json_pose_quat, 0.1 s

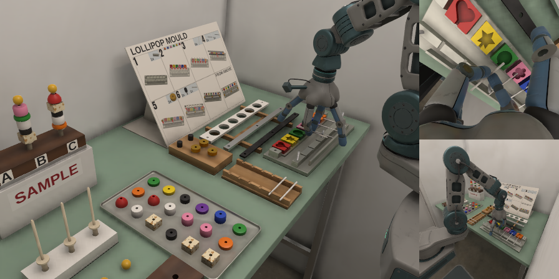R 474 -180 908, 3 0 -100, 0 -100 0, 0, tips 0 -9 157, 98 0 156, 0 9 158, -98 0 155. Base. Camera 143 758 1434, 51 -68 -52, -79 -62 4
{"arm": {"position": [0.474, -0.180, 0.908], "rotation": [0.002, 1.000, 0.000, 0.013], "gripper": 0.000, "thumb": [0.000, -0.009, 0.157], "index": [0.098, 0.000, 0.156], "middle": [0.000, 0.009, 0.158], "ring": [-0.098, 0.000, 0.155]}, "base": [0.000, 0.000, 0.000]}

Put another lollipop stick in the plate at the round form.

{"arm": {"position": [0.474, -0.184, 0.897], "thumb": [0.000, -0.003, 0.154], "middle": [0.000, -0.002, 0.152]}}
